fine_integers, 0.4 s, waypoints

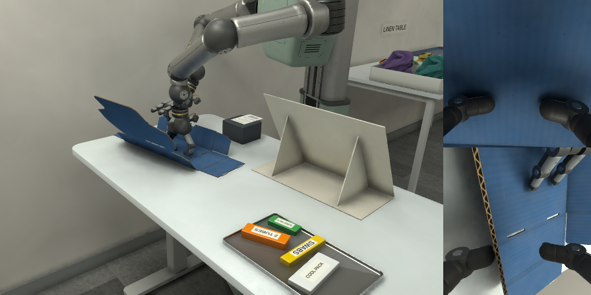R 472 -178 813, 51 26 -82, 73 38 57, 40, tips 0 -30 129, 23 101 131, 0 28 131, -23 100 131. L 483 -3 753, 1 0 -100, -46 89 -1, 40, tips 0 30 128, 23 -102 130, 0 -28 130, -23 -101 130. Base. Camera 822 1363 1361, -32 -87 -38, -94 34 2
47163,-17788,81261,14192,23284,7315,3981,0,-2968,12929,2303,10090,13074,0,2783,13069,-2303,10049,13110,48325,-314,75269,-7448,30467,-92,3954,0,2957,12847,2303,-10186,12990,0,-2767,13006,-2303,-10127,13043,0,0,0

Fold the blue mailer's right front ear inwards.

47685,-18754,80724,13547,23817,7486,4020,0,-2945,12914,2303,10341,12820,0,2866,13033,-2303,10337,12823,48122,-139,73994,-7329,30536,-36,5159,0,3212,13166,2303,-10389,12792,0,-3772,13606,-2303,-10327,12844,3,-5,-1
